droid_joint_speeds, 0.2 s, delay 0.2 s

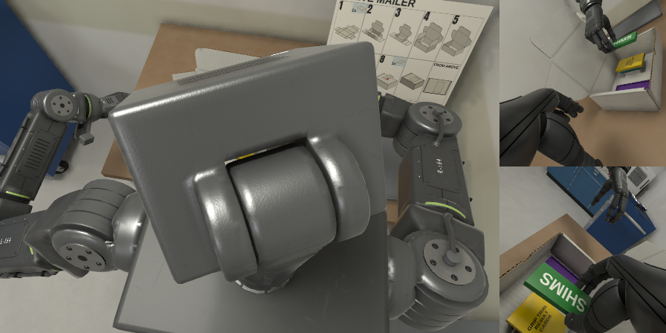R joints 71 18 -91 93 81 -49 -14, 443 94 930, -1 -1 -100, 5 100 -1, 31, tips 13 18 104, 20 61 106, 6 61 105, -8 35 47, -18 35 43. L joints -25 55 26 114 91 -63 -44, 398 368 953, 12 -12 -98, -70 69 -17, 81, tips 13 7 104, 17 -86 105, 4 -87 105, -11 -86 103, -23 -86 87. Torso joints 783. Base. Camera 3 9 1652, 41 6 -91, 16 -99 1

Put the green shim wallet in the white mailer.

[-0.31, -0.46, -0.10, -0.76, -0.02, 0.23, -0.34, 0.80, 0.000, 0.000, 0.000, 0.000, 0.000, 0.000, 0.000, 0.000, 0.000, 0.000, 0.000, 0.000, 0.000, 0.000, 0.000, 0.00, 0.00, -0.01, 0.01, -0.01, 0.00, 0.01, 0.01, 0.000, 0.000, 0.000, 0.000, 0.000, 0.000, 0.000, 0.000, 0.000, 0.000, 0.000, 0.000, 0.000, 0.000, 0.000, 0.001, 0.000, 0.000, 0.00]
